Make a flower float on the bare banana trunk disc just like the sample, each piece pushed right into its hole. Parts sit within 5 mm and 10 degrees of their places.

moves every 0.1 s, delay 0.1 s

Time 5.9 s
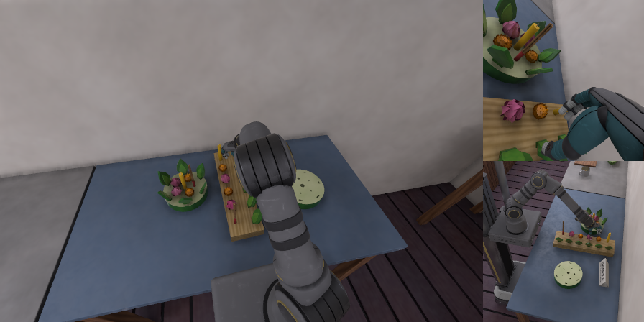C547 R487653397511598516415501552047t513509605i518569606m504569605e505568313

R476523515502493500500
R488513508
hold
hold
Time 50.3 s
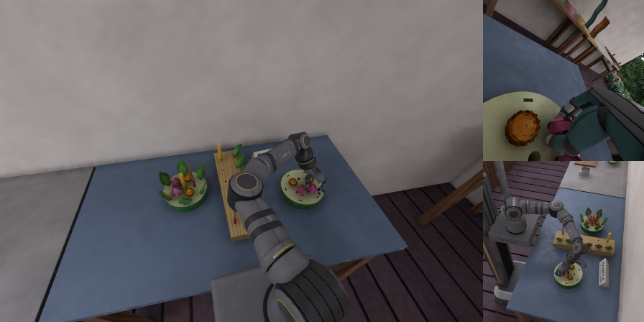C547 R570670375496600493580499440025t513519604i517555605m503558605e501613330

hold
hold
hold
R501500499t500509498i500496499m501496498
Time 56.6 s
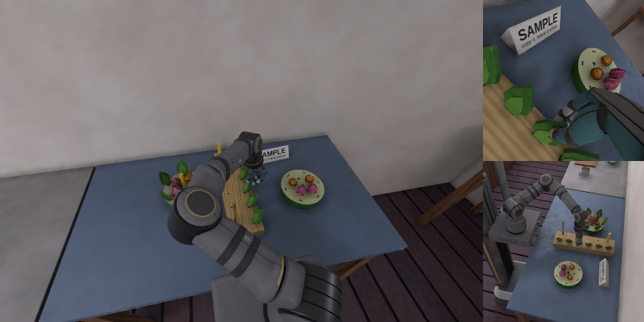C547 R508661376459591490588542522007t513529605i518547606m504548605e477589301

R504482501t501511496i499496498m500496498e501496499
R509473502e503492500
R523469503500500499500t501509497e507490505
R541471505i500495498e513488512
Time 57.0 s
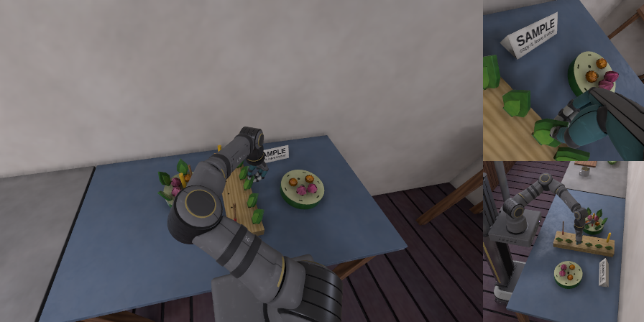C547 R510653376459591490588542522004t513531604i517548605m504547605e478587301

R556476507500500498500t500508498i500494498e519489521
R565481510e524491527
R568486511500500498500e527494530
R570489511501500498500e530497532
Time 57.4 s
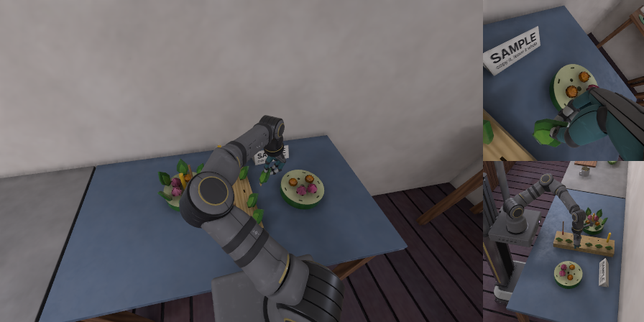C547 R529647379461591490589541522004t513531604i518547605m504547605e485584309

R571491511501500497500
R571493509
R570494509501500497500
R569496508e540503528
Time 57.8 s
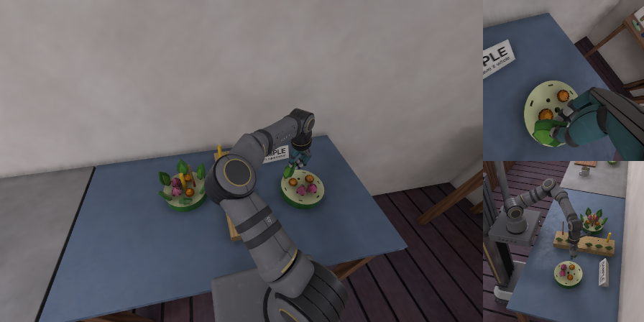C547 R552644382463592490590538522004t513531604i518547605m504547605e496583320

R568498509501500497500
R567502511
R562510510501500498500
R555519509501501498500
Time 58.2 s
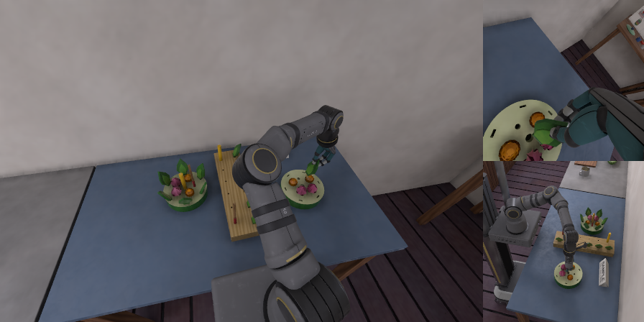C547 R574644385465593490591536522004t513531604i518547605m504547605e511585328

R540525505
R523525503
R510519501
Re499507502
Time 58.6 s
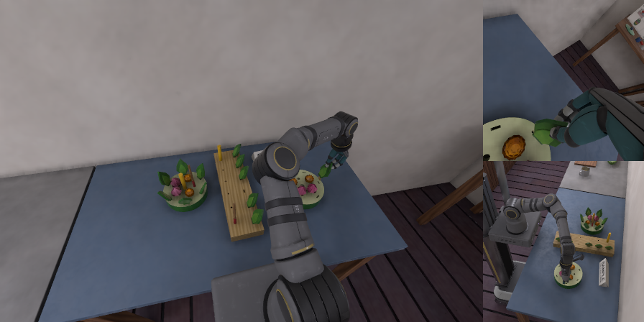C547 R585652387466594491591535522004t513531604i518547605m504547605e519589332

hold
hold
hold
hold
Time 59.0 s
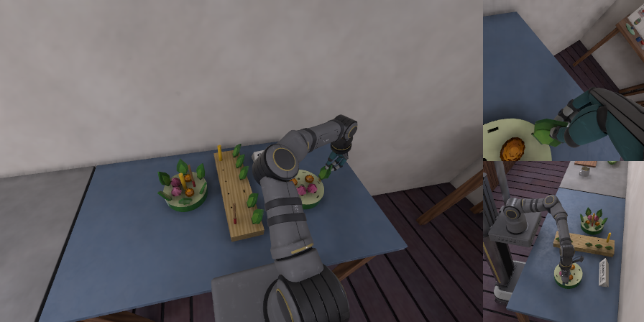C547 R585653387466594492591535522004t513531604i518547605m504547605e518591332

R500500500501499500500
R500500499501497501500
R501501499502495502500
R501501499502495502500
R501502499502496502500
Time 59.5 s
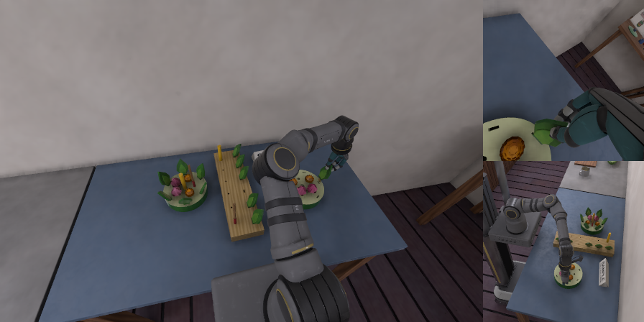C547 R585654386465593492590535526004t513531604i518547605m504547605e519589332

R501504499
R501506499
R501507499
R501508500500499500500
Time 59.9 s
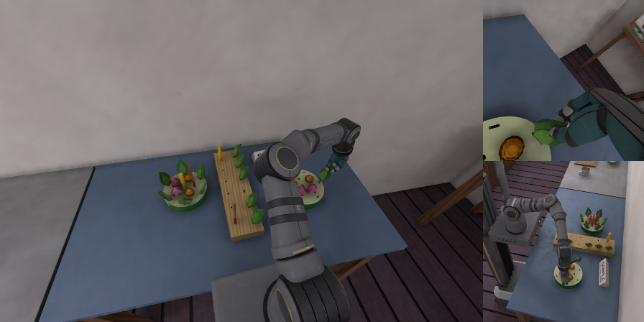C547 R585655386465593492589536528004t513531604i518547605m504547605e519589332

R501507500
R501507500
R500507500
R500507500
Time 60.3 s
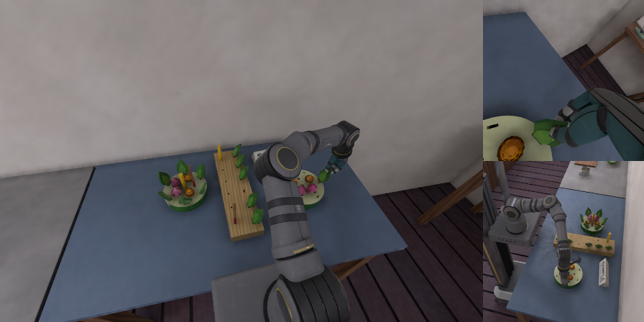C547 R585658386465593492589536529004t513531604i518547605m504547605e519590332

R499507500
R499507499
R499507499
R500506500
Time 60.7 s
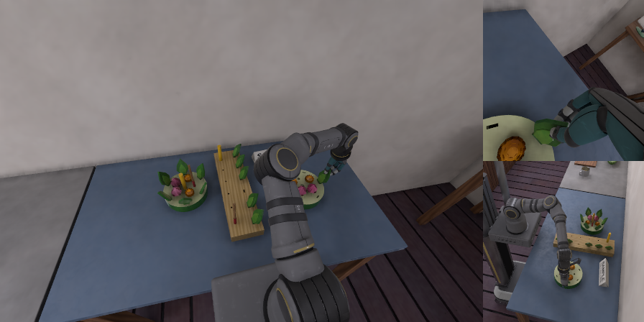C547 R585660386465593492589536529004t513531604i518547605m504547605e519591333

hold
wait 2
Rt500507498i500496499m500498500
Rt500502500i500499500m500499500
R500500500t500499500i500501500m500501500
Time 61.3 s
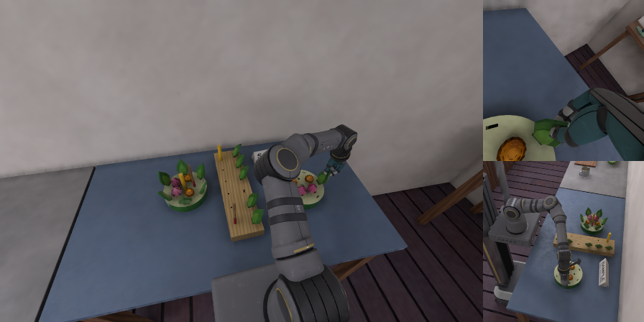C547 R585661386465593492589536529005t513530605i518548605m504547605e520591333

R500498500t500499500i500501500
R502494500t500498500i500502500m500502500
R504487501t500498500i500503500m500503500
R504477504t500495500i500506500m500506500
R499470507t500492500i500508500m500509500
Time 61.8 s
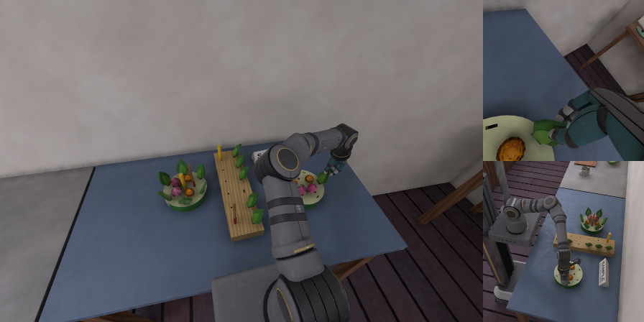C547 R586659386465593492589536529010t513528605i518550605m504550605e520590332

R480471511499501501500e491494496
R460477515e478497494
R444485518499502502500e470500493
R438491519499502502500
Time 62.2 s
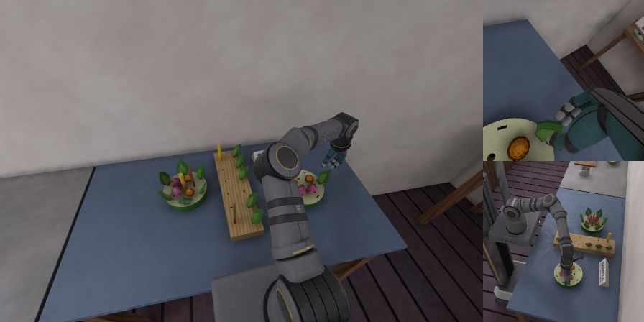C547 R579650390464593492589537528025t513521605i518558605m503558605e515588331

R435495517498502502500
R433498515
R431498510498501502500
R430498505499501502500e467501484
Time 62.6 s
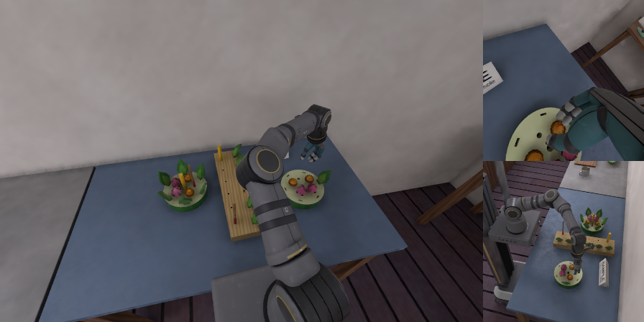C547 R557648396462592491589539526025t513520605i518558605m503558605e505588327

R430497500499502502500e466501481
R429497497499502502500e466501479
R431499494498502502500e469501479
R433502492e472501479
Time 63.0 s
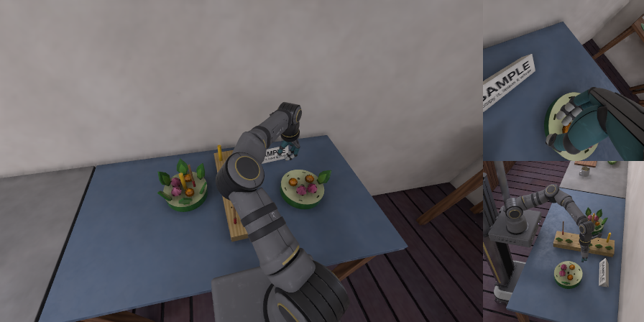C547 R534647396461591491588540523025t513520605i518558605m503558605e494588321

R438505492498501502500e475503480
R445506493499501502500
R459508494
R474509496
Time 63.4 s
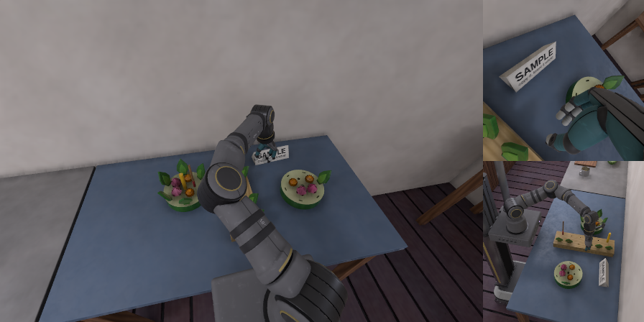C547 R514649393459591490588542521025t513520605i518558605m503558605e487590315

R487507497
R495504499
hold
hold
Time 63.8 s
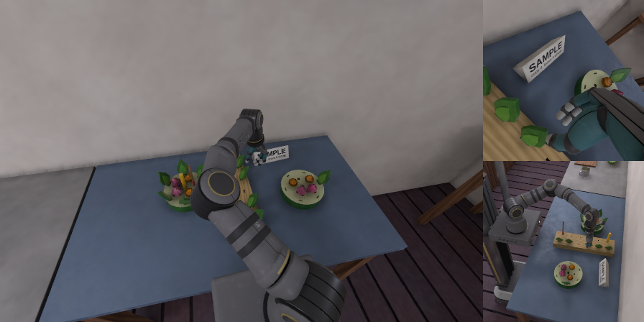C548 R506653386458590490588543521025t513520605i518558605m503558605e483592308

hold
R500504500500501500500
R498510501
R494519500
R490525499
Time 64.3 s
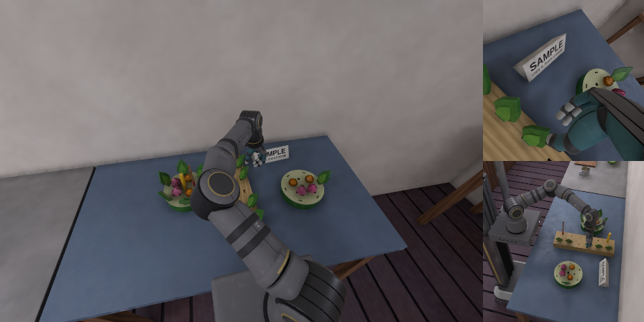C548 R506656387458590490588543520025t513520605i518558605m503558605e482594308

R490525498
R492520499
R495512499
R498505500
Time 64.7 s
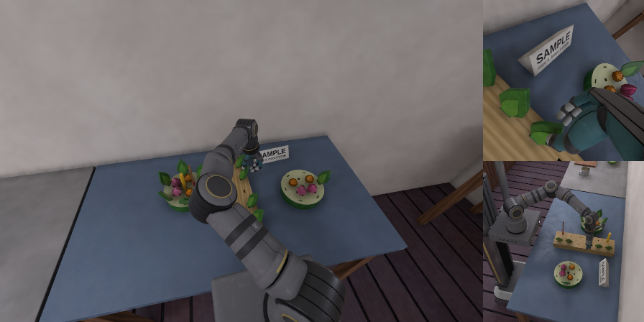C548 R503663386458590490588543520025t513520605i518558605m503558605e481596308

hold
hold
Rt500505500i500497500m500497500
Rt500507500i500495500m500495500
Ri500495500m500495500
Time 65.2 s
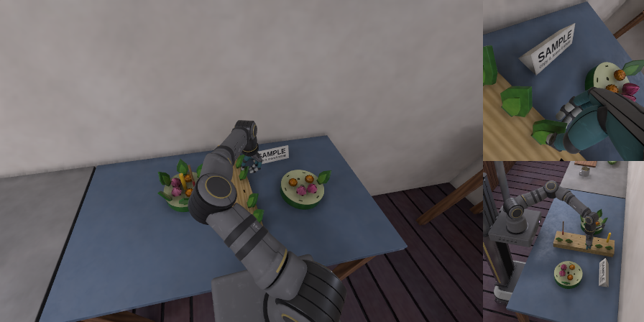C548 R502664386458590490588543520020t513524605i518555605m504556605e481597308

Rt500506500i500494500m500495500
Rt500506500i500494500m500495500
Rt500504500i500494500m500495500
Rt500500499i500494500m500495500
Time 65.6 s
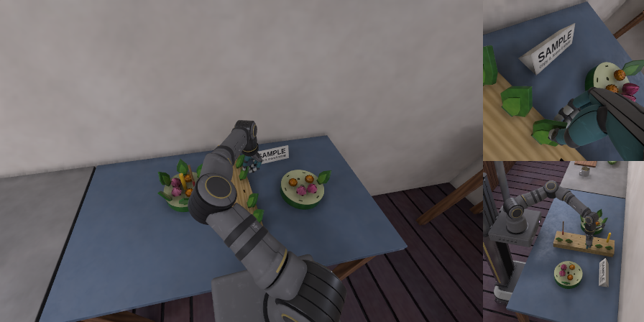C548 R502664386458590491588543520008t513528605i518549606m504550605e481596308

Ri500494500m500495500
R501499500i500494499m500495500
R502495501t500503500i500497499m500499500
R503488501t500508498i499497498m500500499
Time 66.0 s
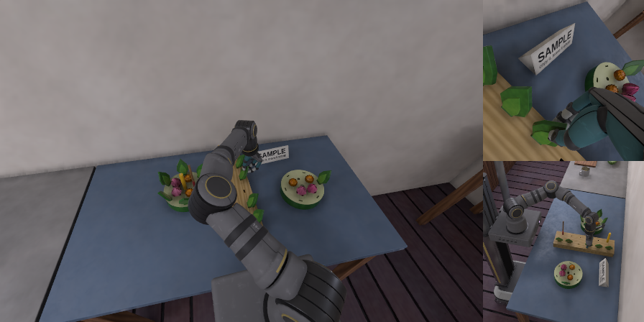C548 R502663386458590490588543520006t513526605i518544606m503545606e481596308

R506477500500502500500t501513497i499496498m500499499e502493499
R511468496500504500500i499494497m500498498e501489496
R525468487500509499500m500497498e500486493
R540473478500514499500t501509497i500492497e499485491
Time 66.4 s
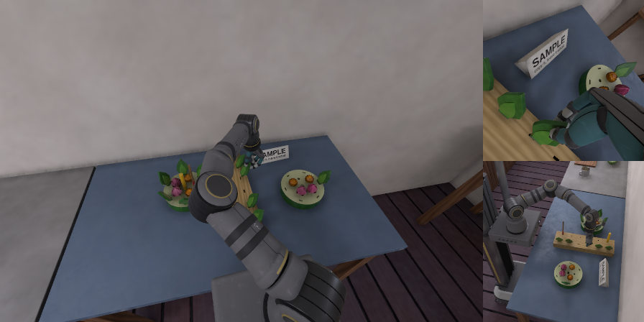C547 R508653391458591492589542517004t513529605i518545605m503546605e484591312

R551482469500519498500
R556488465500521498500
R556491464500522498500
R557492466500523498500
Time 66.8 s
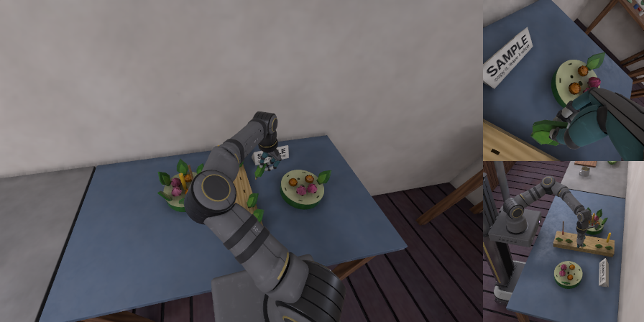C547 R525648381459591502591541497004t513529605i519544605m503546605e483586309

R557492469500524498500e506497505
R557492473499524498500
R558492476499523498500
R558492478499523498500
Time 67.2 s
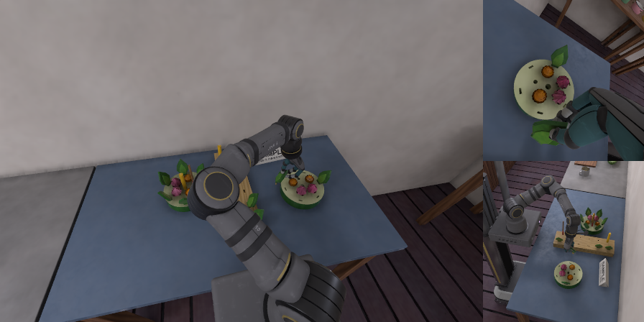C547 R544645372463592512588539473004t513529605i519544605m503546605e486585312

R559492480499523498500
R559493482499523498500e523504523
R560497486499524498500
R559503489499523498500
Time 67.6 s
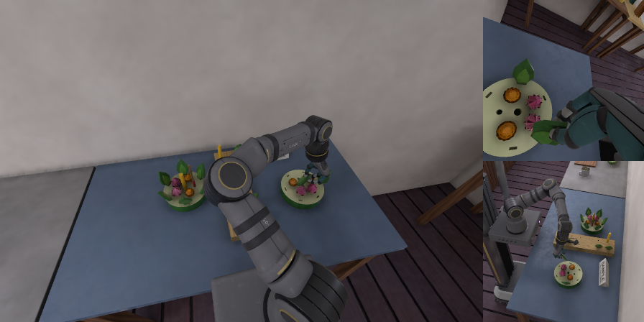C547 R563643366469593521578537450004t513529605i519544605m503546605e494585319

R551516493499520498500
R539526495500515498500
R524529497
R512524498500504499500
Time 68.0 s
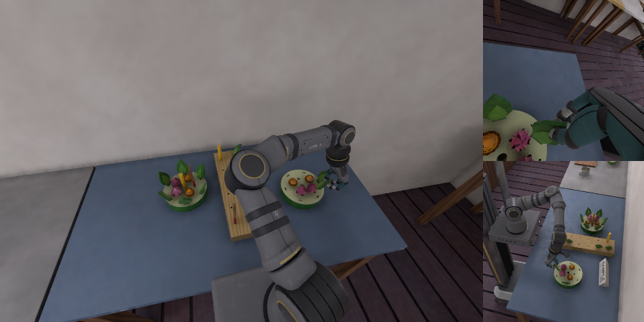C547 R578649364475593526568536436004t513529605i519544605m503546605e503589326

R504515498
R501507499t502510497i498494498
hold
hold
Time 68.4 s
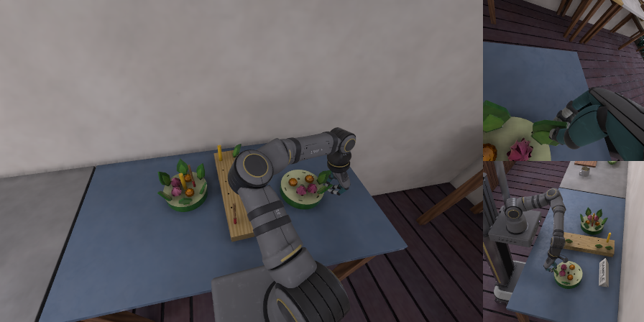C547 R579653364476594526567535435004t513529605i517545606m503546605e504590327

hold
R500500500500502500500
R500501499499504500500
R500501499499506500500
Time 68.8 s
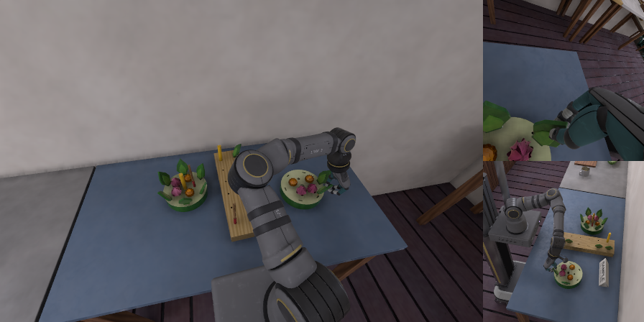C547 R579653364476594526566535434004t513529605i517545606m503546605e504591327

R500501499498507500500
R500503499e501507503
R500504499
R501506500
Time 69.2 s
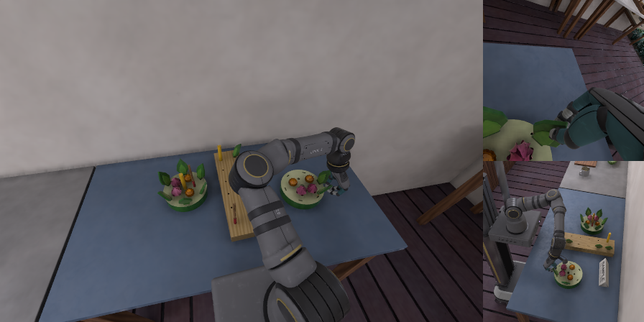C547 R579654363478594526562534429004t513529605i517545606m503546605e504592328

R501506500
R501507501
R500507500
R499507500
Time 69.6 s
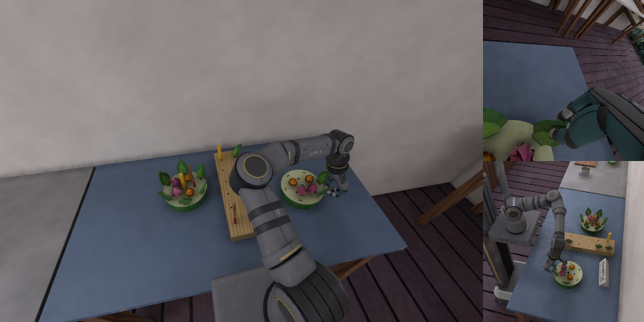C547 R579656363478594526562534429004t513529605i517545606m503546605e504593329

R500507500
R500507500
R501506500
R500506500
